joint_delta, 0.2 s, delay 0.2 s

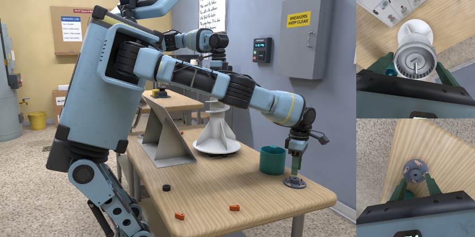R joints 93 33 -92 43 -92 71 -115, 618 -382 62, 0 0 -100, -81 -58 0, 48. L joints 126 16 -99 86 104 -87 23, 510 45 332, 0 0 -100, 70 71 0, 110. Torso joints 452. Base. Camera -125 -1123 494, 34 91 -24, 94 -35 -1

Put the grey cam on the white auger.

R515514500528496506514500 L567499521475553451478495 T494
